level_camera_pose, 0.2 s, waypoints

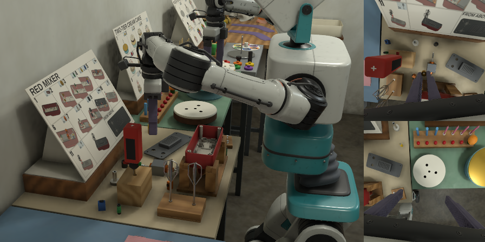R 125 502 1587, 0 100 0, 39 0 92, 128. L -79 558 1174, -2 100 1, -4 -1 100, 14. Base. Camera 1549, 1 41 91, 100 -1 0
R531625647500600500539500592128 L480639543498600501496499600014 B500500500

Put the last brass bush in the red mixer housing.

L495639540500600501490500599000
